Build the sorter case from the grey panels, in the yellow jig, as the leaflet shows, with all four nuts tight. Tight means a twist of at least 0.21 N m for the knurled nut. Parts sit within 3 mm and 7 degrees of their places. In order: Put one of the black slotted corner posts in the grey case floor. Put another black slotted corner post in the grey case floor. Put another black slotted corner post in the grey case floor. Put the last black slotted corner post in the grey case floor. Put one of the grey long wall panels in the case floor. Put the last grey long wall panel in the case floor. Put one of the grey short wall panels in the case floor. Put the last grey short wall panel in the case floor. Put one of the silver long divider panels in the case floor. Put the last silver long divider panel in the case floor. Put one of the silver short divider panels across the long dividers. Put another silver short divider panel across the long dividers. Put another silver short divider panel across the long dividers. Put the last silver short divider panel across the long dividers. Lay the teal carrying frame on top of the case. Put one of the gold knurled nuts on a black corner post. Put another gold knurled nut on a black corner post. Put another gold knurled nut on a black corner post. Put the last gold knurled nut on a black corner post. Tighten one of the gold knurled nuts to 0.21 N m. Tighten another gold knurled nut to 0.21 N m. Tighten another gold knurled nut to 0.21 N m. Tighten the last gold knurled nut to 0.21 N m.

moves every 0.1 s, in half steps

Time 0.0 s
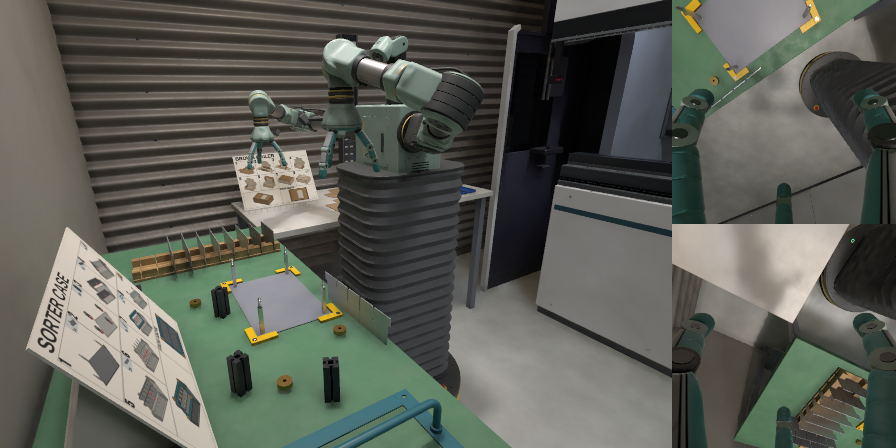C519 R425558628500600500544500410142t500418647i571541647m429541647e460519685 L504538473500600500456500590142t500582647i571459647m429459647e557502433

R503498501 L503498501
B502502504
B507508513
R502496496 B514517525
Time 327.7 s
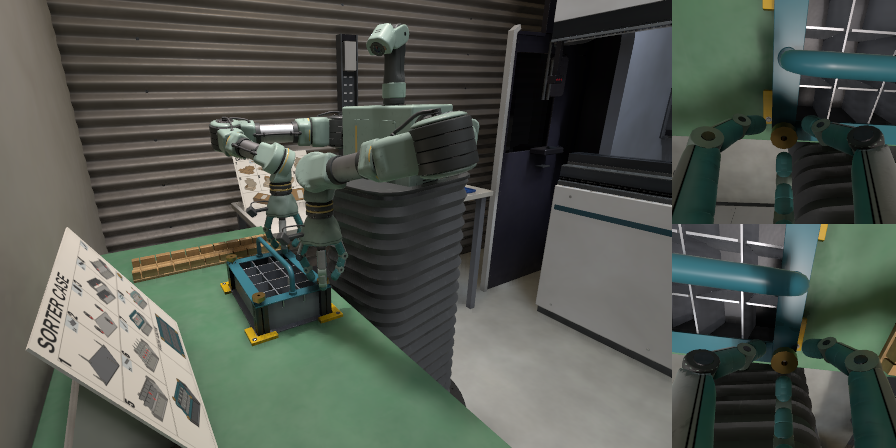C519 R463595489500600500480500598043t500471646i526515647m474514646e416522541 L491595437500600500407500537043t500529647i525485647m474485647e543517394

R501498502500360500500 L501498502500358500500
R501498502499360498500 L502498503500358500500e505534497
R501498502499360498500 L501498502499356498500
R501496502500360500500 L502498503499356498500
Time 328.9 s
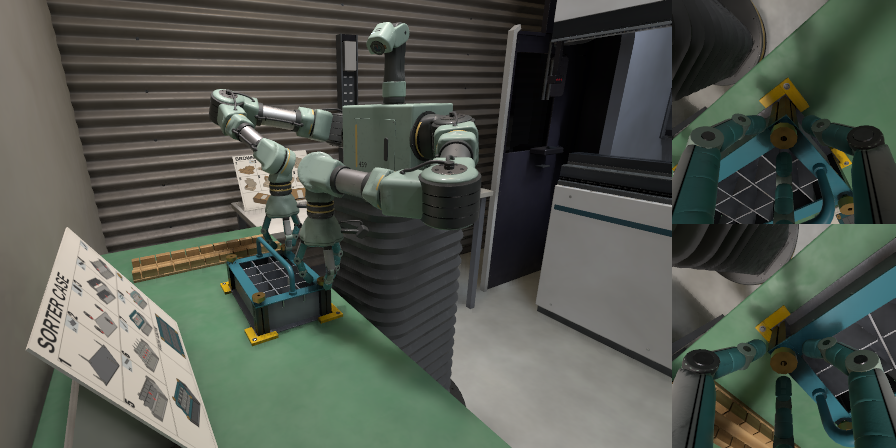C519 R462595491500600500446500416043t500471646i526515647m474514646e420502535 L491595437500600501545501411043t500529647i525485647m474485647e546536393

R502500503500366500500 L502500503499364498500e497536506
R502500503500404500500 L502500503499400498500
R502500503500446500500
L501498502
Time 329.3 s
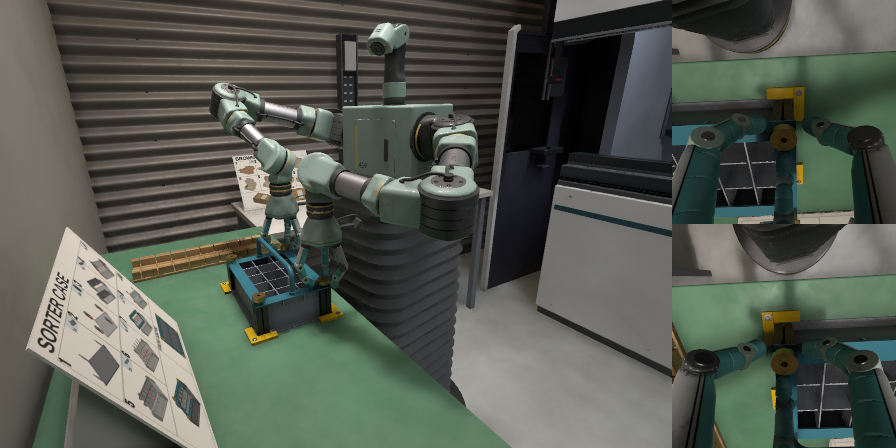C519 R462595491500600500494500400043t500471646i526515647m474514646e422498533 L491595438500600500584500445043t500529647i525485647m474485647e546541394

R501498502
hold
hold
Rt500508500i493496500m506497500 L501500502t500491500i492505500m507504500
Rt500511500i490494500m509495500 Lt500498499i497502499m503501499
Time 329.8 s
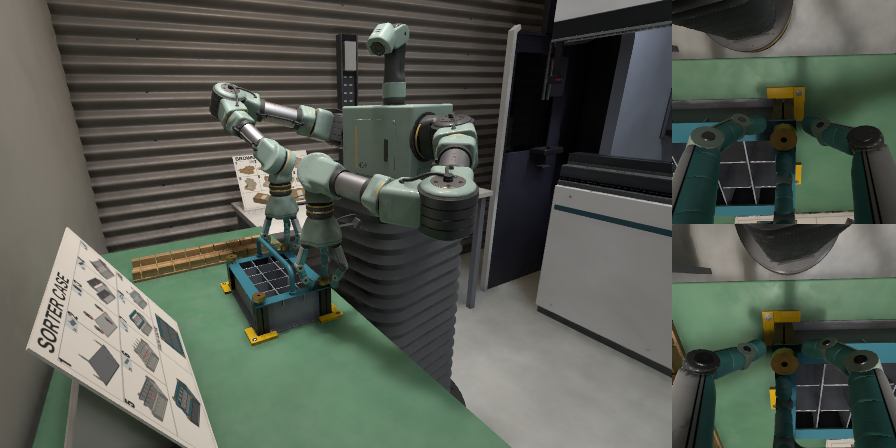C519 R462595491500600500495500400041t500472646i525514647m475514646e422498533 L491595437500600500584500446040t500527647i524486647m475486647e546541394

Rt500507500i493496500m507497500 Lt500492497i490506496m510506496
Rt500504498i494496497m506497498 Lt500495500i495503500m504503500
Rt500509496i487493493m512493494 Lt500497501i498502501m502501501
Ri488493494m511494495 Lt500498502i504498502m496498502
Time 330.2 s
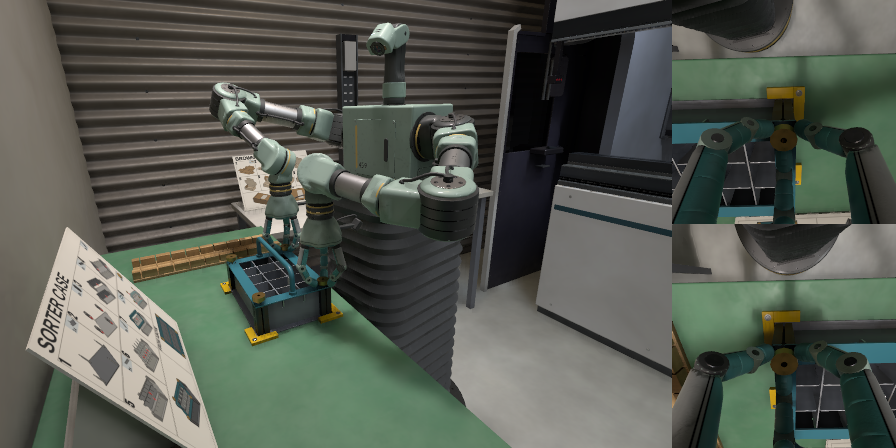C519 R462596491500600500495500400024t500481645i517510646m483510645e422498533 L491595437500600500584500446026t500521646i517490646m481489646e546541394

Rt500509497i487492494m511493495 Lt500498499i496503498m504502499
Rt500509496i486492493m512493494 Lt500489495i486508493m514508494
Lt500484492i479512488m521512489
Li480512488m519511489
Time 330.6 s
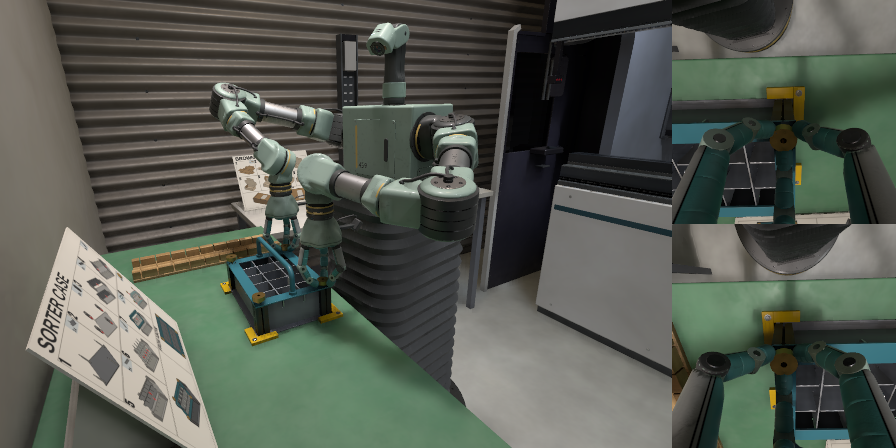C519 R462596491500600501495501400022t500481645i517510646m484509645e422498533 L491596437500600500584500446021t500518646i516491646m483491645e546541394

L500496504i480511489
hold
Lm518509490
Li481511489
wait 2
R501496502500524500500 L500498504498524501500
R501496502500566500500 L500498504500568500500t500485492i480512488m519509489
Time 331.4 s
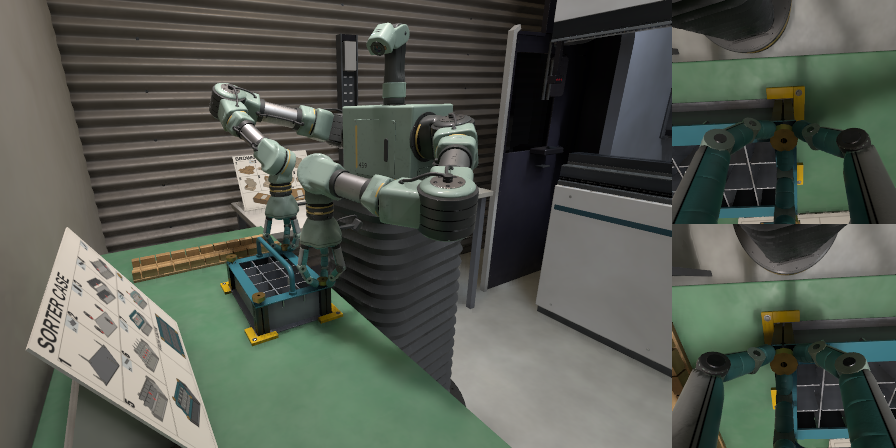C519 R462596491500600501489501401022t500481645i517509646m484510645e422498533 L491596438500600500581500441021t500518646i515491646m483492645e545541394

R501496502500606500500 L499498503500608500500
R499496503500630500500 L499498503500634500500
R500496504500640500500 L498498501501644502500
R500496504500642500500t500511495i485492492m513491493 L498498501501648502500
